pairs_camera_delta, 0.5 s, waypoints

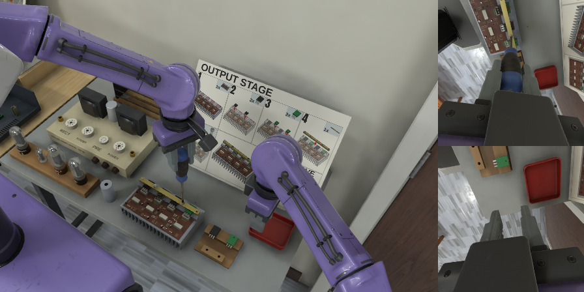R 93 158 840, -4 65 76, 53 -63 57, 30. L -83 31 847, -3 65 76, 84 -39 37, 29. Base. Camera 1709, 4 -65 -76

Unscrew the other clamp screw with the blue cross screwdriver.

R: position x=+0 y=+0 z=+0 | L: position x=-1 y=+1 z=+0 rotation rx=+1.3 ry=-14.3 rz=-16.2 grip=-29 | base forward=+0 left=+0 turn_left=+0.0
